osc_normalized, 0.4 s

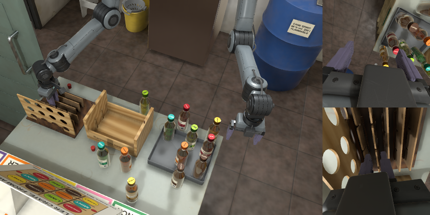R 414 -520 977, 0 0 -100, -99 15 0, 20. L 552 327 1164, 0 0 -100, 0 -100 0, 94. Base. Camera 1204 70 2134, -60 -6 -80, -18 98 6

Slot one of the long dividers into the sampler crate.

[0.003, -0.008, -0.085, -0.001, 0.005, -0.058, 0.57, 0.000, 0.000, 0.000, 0.000, 0.000, 0.000, -1.00, 0.000, 0.000, 0.000]
